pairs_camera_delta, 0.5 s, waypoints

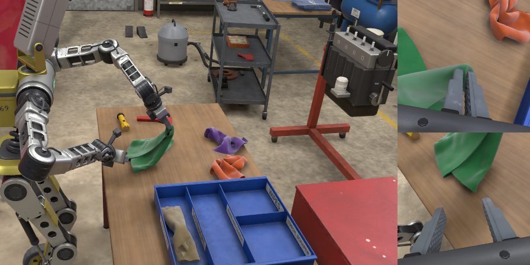R -310 98 1799, 18 18 97, 95 21 -22, 50. L -125 -28 1919, 40 65 64, 46 46 -76, 5. Base. Camera 1130, 7 -87 -49

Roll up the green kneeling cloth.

R: position x=-2 y=+1 z=+11 rotation rx=-2.8 ry=+0.3 rz=-4.5 grip=+3 | L: position x=+1 y=+0 z=+0 rotation rx=+0.3 ry=+0.3 rz=-0.1 grip=+2 | base forward=+0 left=+0 turn_left=+0.0
